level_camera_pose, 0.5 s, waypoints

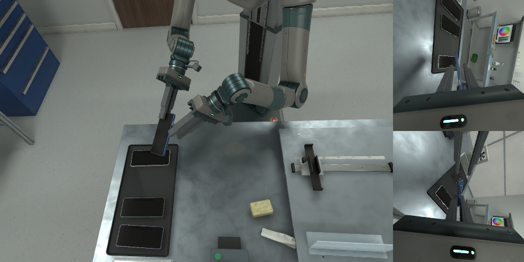R -198 764 582, -32 47 -82, -54 -80 -25, 8. L -147 752 495, -79 58 -20, -54 -81 -22, 30. Camera 929, -9 83 55, 99 10 0
R451691395468547418446420475008 L463688374421558480446419478030

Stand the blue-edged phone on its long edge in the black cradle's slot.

R451691396467547418446420476000 L451696377422559479446420476030
